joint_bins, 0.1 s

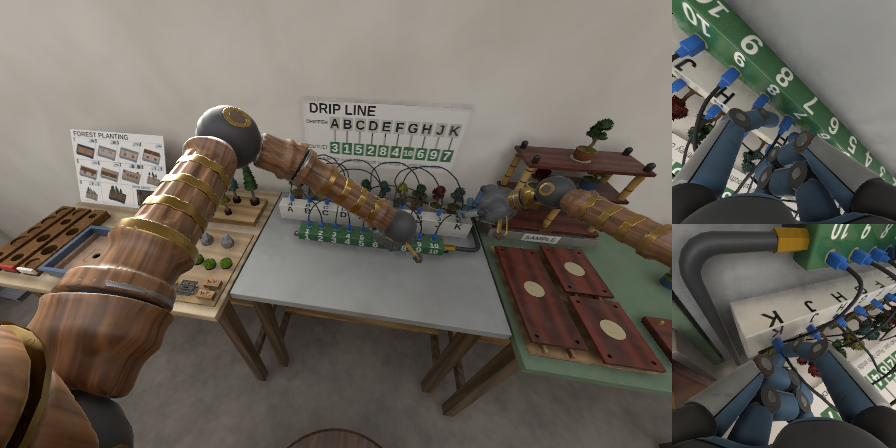R joints 58 83 -97 81 106 -42 -31, 885 -322 102, 49 50 -71, 51 50 70, 0, tips 0 32 124, 10 0 177, 0 -26 67, -12 2 178. L joints 9 102 -123 101 46 -62 112, 785 -76 63, 69 -3 -72, -72 3 -69, 0, tips 0 -33 125, 23 -1 178, 0 27 67, -23 -1 178. Torso joints 231. Base. Camera 118 11 700, 72 12 -68, 16 -99 0

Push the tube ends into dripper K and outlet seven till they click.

128 128 128 128 128 128 128 0 128 129 129 142 132 134 128 128 128 116 129 132 128 128 128 128 128 128 128 0 128 128 128 128 128 128 128 128 128 128 128 128 128 128 128 128
